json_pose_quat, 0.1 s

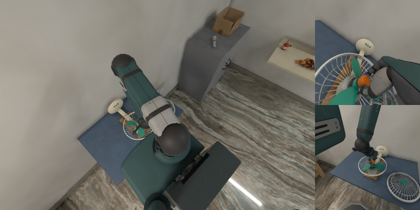R 384 -31 153, 0 0 -100, 99 -14 0, 16, tips 15 24 124, 16 64 125, 7 45 63. Base. Camera -10 129 1097, 38 -34 -86, -66 -75 0
{"arm": {"position": [0.384, -0.031, 0.153], "rotation": [0.001, 0.754, 0.657, -0.001], "gripper": 0.016, "thumb": [0.015, 0.024, 0.124], "index": [0.016, 0.064, 0.125], "middle": [0.007, 0.045, 0.063]}, "base": [0.000, 0.000, 0.000]}

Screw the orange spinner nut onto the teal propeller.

{"arm": {"position": [0.385, -0.031, 0.152], "rotation": [0.002, 0.754, 0.657, 0.000], "gripper": 0.001, "thumb": [0.018, 0.041, 0.120], "index": [0.017, 0.049, 0.121]}}
